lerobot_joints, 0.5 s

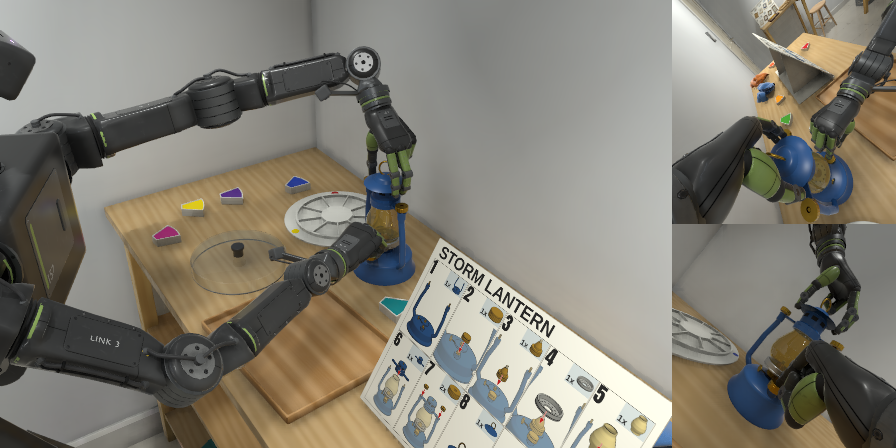R joints 55 -4 -66 57 -163 10 -149, 620 215 68, 46 52 -72, 48 53 70, 0, tips 21 44 81, 17 49 125, 6 44 74, -10 40 66, -22 38 60. L joints 96 25 -79 26 113 -84 -63, 654 255 209, 0 0 -100, -43 90 0, 77, tips 16 -2 125, 24 -94 126, 6 -93 125, -10 -42 56, -22 -42 51. Torso joints 362. Base. Camera 482 -962 870, 5 85 -53, 100 -7 -2
{"right_j1.pos": 55.5, "right_j2.pos": -3.9, "right_j3.pos": -66.4, "right_j4.pos": 57.1, "right_j5.pos": -163.0, "right_j6.pos": 10.0, "right_j7.pos": -148.6, "right_grip.pos": 0, "right_thumb_x.pos": 21.1, "right_thumb_y.pos": 43.8, "right_thumb_z.pos": 80.6, "right_index_x.pos": 16.9, "right_index_y.pos": 49.2, "right_index_z.pos": 125.0, "right_middle_x.pos": 5.7, "right_middle_y.pos": 43.9, "right_middle_z.pos": 74.2, "right_ring_x.pos": -10.1, "right_ring_y.pos": 40.3, "right_ring_z.pos": 66.2, "right_little_x.pos": -22.1, "right_little_y.pos": 38.5, "right_little_z.pos": 59.8, "left_j1.pos": 95.7, "left_j2.pos": 25.1, "left_j3.pos": -78.7, "left_j4.pos": 25.5, "left_j5.pos": 113.1, "left_j6.pos": -83.6, "left_j7.pos": -63.1, "left_grip.pos": 80, "left_thumb_x.pos": 15.9, "left_thumb_y.pos": -1.5, "left_thumb_z.pos": 125.2, "left_index_x.pos": 23.7, "left_index_y.pos": -94.1, "left_index_z.pos": 125.8, "left_middle_x.pos": 6.4, "left_middle_y.pos": -92.8, "left_middle_z.pos": 125.5, "left_ring_x.pos": -10.5, "left_ring_y.pos": -42.3, "left_ring_z.pos": 55.9, "left_little_x.pos": -22.0, "left_little_y.pos": -41.5, "left_little_z.pos": 50.7, "t1.pos": 362.4, "forward.pos": 0.0, "left.pos": 0.0, "turn_left.pos": 0.0}

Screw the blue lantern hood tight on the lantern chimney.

{"right_j1.pos": 55.2, "right_j2.pos": -4.4, "right_j3.pos": -67.2, "right_j4.pos": 54.8, "right_j5.pos": -162.9, "right_j6.pos": 9.5, "right_j7.pos": -148.8, "right_grip.pos": 0, "right_thumb_x.pos": 21.1, "right_thumb_y.pos": 43.9, "right_thumb_z.pos": 80.6, "right_index_x.pos": 19.9, "right_index_y.pos": 34.2, "right_index_z.pos": 118.3, "right_middle_x.pos": 5.7, "right_middle_y.pos": 43.9, "right_middle_z.pos": 74.2, "right_ring_x.pos": -10.3, "right_ring_y.pos": 39.5, "right_ring_z.pos": 66.5, "right_little_x.pos": -21.8, "right_little_y.pos": 39.1, "right_little_z.pos": 60.3, "left_j1.pos": 95.9, "left_j2.pos": 24.4, "left_j3.pos": -78.9, "left_j4.pos": 24.4, "left_j5.pos": 113.0, "left_j6.pos": -83.9, "left_j7.pos": -63.3, "left_grip.pos": 93, "left_thumb_x.pos": 15.7, "left_thumb_y.pos": 5.7, "left_thumb_z.pos": 125.3, "left_index_x.pos": 23.5, "left_index_y.pos": -100.5, "left_index_z.pos": 125.7, "left_middle_x.pos": 6.2, "left_middle_y.pos": -100.2, "left_middle_z.pos": 125.5, "left_ring_x.pos": -10.3, "left_ring_y.pos": -41.3, "left_ring_z.pos": 58.1, "left_little_x.pos": -21.8, "left_little_y.pos": -41.0, "left_little_z.pos": 52.7, "t1.pos": 362.0, "forward.pos": 0.0, "left.pos": 0.1, "turn_left.pos": 0.0}
